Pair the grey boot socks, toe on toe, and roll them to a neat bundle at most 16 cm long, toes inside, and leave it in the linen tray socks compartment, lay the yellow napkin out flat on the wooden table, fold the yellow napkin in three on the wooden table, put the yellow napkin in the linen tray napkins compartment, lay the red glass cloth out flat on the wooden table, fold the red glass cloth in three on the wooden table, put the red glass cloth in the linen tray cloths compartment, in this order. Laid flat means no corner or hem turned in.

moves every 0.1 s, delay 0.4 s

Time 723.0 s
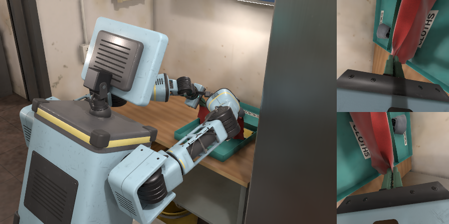C528 R575701620546568557545427551004e542649514 L541702652550568553455573449003e438665606

R493512492498500501500 L493513492499500502500
R493515491498500502500 L493515491498500502500
R493514491498501502500 L492513491498500502500
R493513491497501502500 L491513491498500502500
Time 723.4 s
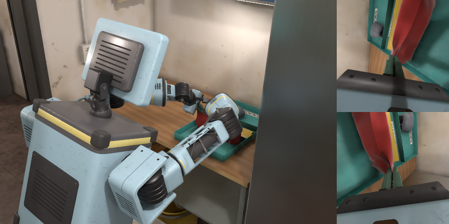C528 R572708617545570556546428552004e543649512 L538709649550570551454572447003e435668609

R492513490497500502500 L491513491498500502500
R491514490497500502500 L492513490498500502500
R491514490497500503500 L492513491498500503500
R491513490497500503500 L491513491497500503500
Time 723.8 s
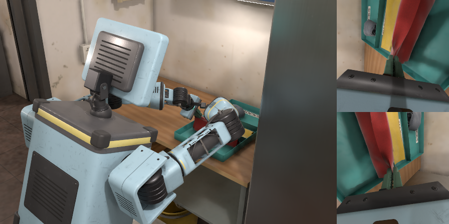C528 R569714613544572554548431554004e545649511 L535715645548572550452569446003e432670611

R492511491497500502500 L491512491497500503500
R493510492497500502500 L492510491497500502500
R494508494498500502500 L494507494498500502500
R496506495498500501500 L496505496498500502500
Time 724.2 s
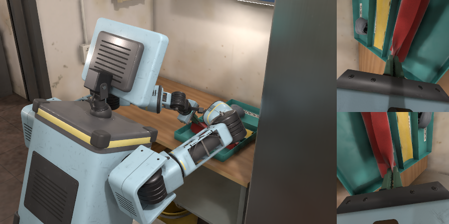C528 R566720609541576551550435557004e546650509 L531720641545576547450565444003e430672612

R498503497 L498503498
L499501499
hold
hold
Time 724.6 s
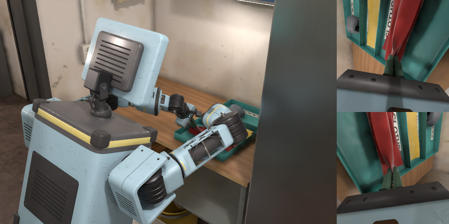C528 R563724606539578549552438559004e547651508 L528724637543579544448562441003e428674613

hold
R498502499500500501500 L499502498
R497504497499500502500 L497504496499500501500
R495506494498500502500 L494506494498500502500
R493507491497501502500 L493507492498500502500
R491508490497501502500 L491508491497500503500
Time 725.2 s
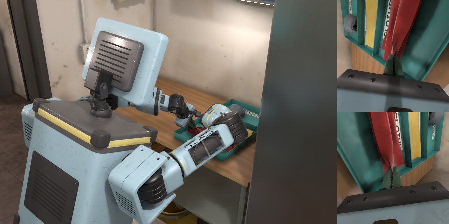C528 R562724605539579548552439560004e547651508 L528725637542579544447561441003e428674613

R491508489496500503500 L490509489497500503500
R491508490496500503500e500497498 L491508489497500503500
R491507491497500503500 L491507490497500503500
R493505493497500502500 L493504492497500503500
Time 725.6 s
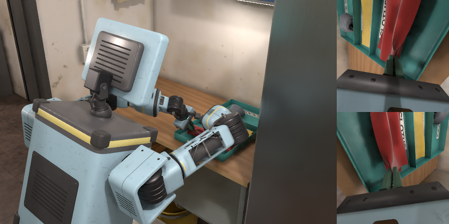C528 R560727603537581546554441561004e548651507 L526727635541581542446559439003e426675614

R495504494497500502500 L496504494
L499501497
hold
R500500500
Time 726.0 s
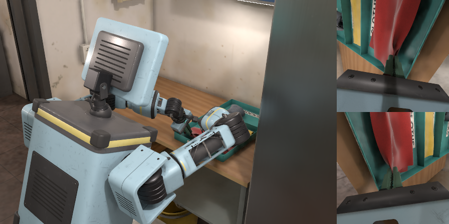C528 R556730598533584543556446563004e549650506 L522730630538584538444554437003e424675615

hold
L500499500
R501497501500501499500 L501496502501500500500
R503493503501501498500 L503492504502500499500
R505488505502500498500 L505488505502500498500
R507485507502500497500 L507485507503500498500
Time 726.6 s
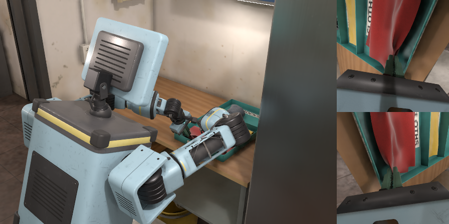C528 R555731597531586541557449564004e549650506 L520731628536586536443551436003e424676615

R509482510503500497500 L509482510503500497500
R510481512503500497500 L510481511504500497500
R510481512504500496500 L510481512504500496500
R510481512504500496500 L511482511504500496500
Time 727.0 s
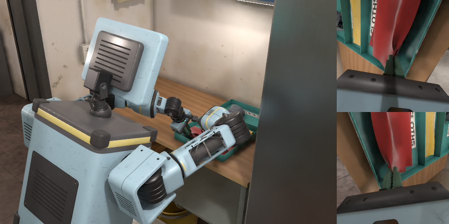C528 R556728598533584542556446563004e549649505 L522728630538584538444554437003e424675615

R511482513504500496500 L511482513504500497500
R512483514504500497500 L512482514504500497500
R512485514503500497500 L512484514504500497500
R513485514503501497500 L513485514504500497500
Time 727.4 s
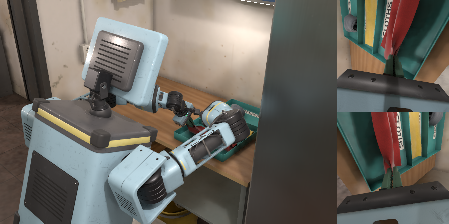C528 R560720603537580547553440560004e548647506 L526720635542580542447559440003e426672614

R513485515503501497500 L513485514504500497500
R513485515503500497500e493499508 L513486514504500497500
R513486515503500497500 L514487515504500497500
R514486515503501497500 L514487515503500497500
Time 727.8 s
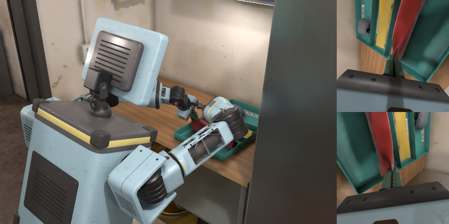C528 R565712609541576551550435557004e547647507 L531713640545576547450565443003e429669613

R513490514502501498500 L513489514502500498500
R512492513 L512491513502500498500
R509494510501500499500 L509493510
R507495507 L506495506502500499500
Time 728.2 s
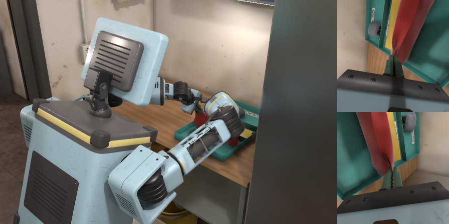C528 R571706615544571555547430554004e544647511 L537706647548572551453570446003e434667610

R503498504501500499500 L503497503
R501500501
hold
hold
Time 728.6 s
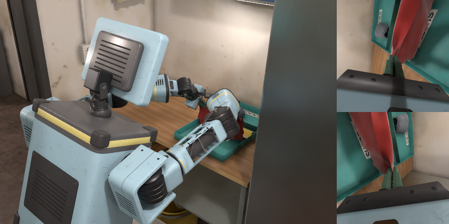C528 R576702620545569556546428552004e541650515 L541703652550569552454572448003e439666606

hold
hold
hold
L500500500
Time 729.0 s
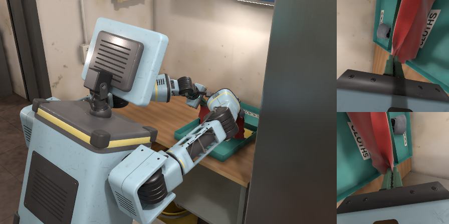C528 R577701622546568557545427551004e541650515 L542702653550568553455573449003e440666605

hold
hold
hold
hold
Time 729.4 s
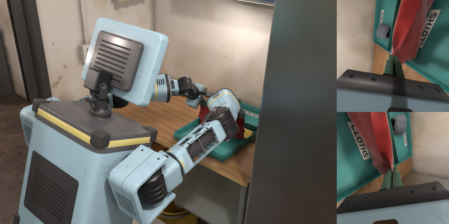C528 R577701622546568557545427551004e541650515 L542702653550568553455573449003e440666605

hold
hold
R500503500 L500501500
R500507500 L500502500
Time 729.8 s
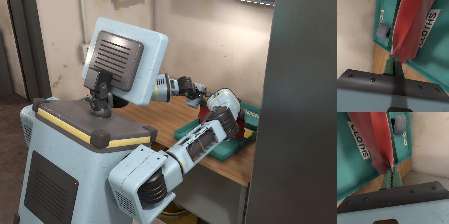C528 R577701622546568557545427551004e541650515 L542702653550568553455573449003e440666605

R500512500 L500504499
R499513500 L499505498
R495512495 L495505493
R490509490498501500500 L491505489499500500500
